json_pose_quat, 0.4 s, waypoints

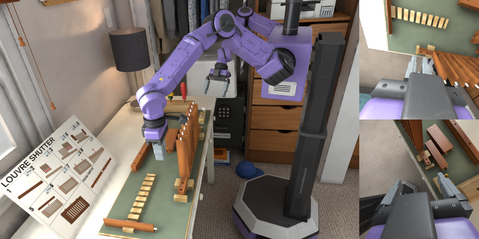R 371 78 201, 7 64 -77, 99 -12 -1, 94. L 377 650 228, -1 -1 -100, 22 -98 1, 16. Base. Camera 5 1208 746, 40 -77 -50, -91 -41 -9
{"right": {"position": [0.371, 0.078, 0.201], "rotation": [0.228, -0.704, -0.623, -0.253], "gripper": 0.094}, "left": {"position": [0.377, 0.650, 0.228], "rotation": [0.003, 0.994, 0.111, -0.006], "gripper": 0.016}, "base": [0.000, 0.000, 0.000]}

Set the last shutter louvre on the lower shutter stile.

{"left": {"position": [0.362, 0.749, 0.187], "rotation": [-0.016, 0.984, 0.114, 0.138]}, "base": [0.000, 0.000, 0.001]}
